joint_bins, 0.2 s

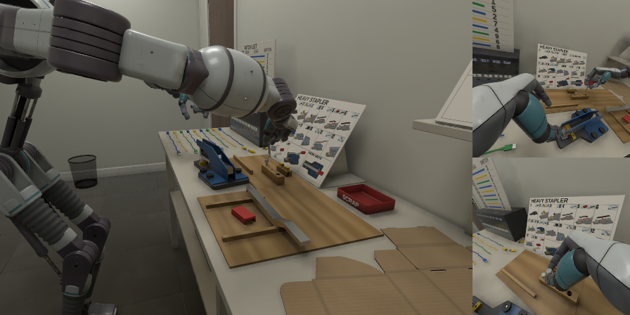R joints 106 54 -98 85 131 -38 -10, 785 -202 140, -27 54 -80, 89 45 1, 2, tips 21 43 153, 24 74 155, 9 56 78. L joints 93 69 -90 142 22 -47 121, 545 82 191, 11 -69 -71, -99 -16 0, 34, tips 21 -20 153, 21 -95 154, 9 -55 93. Torso joints 467. Camera 534 -1143 385, 14 95 -30, 99 -14 0

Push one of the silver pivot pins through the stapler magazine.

134 130 127 134 118 119 118 0 128 128 128 128 128 128 128 128 128 128 128 128 128 128 128 128 74 128 128 128 128 128 128 128 128 128 128
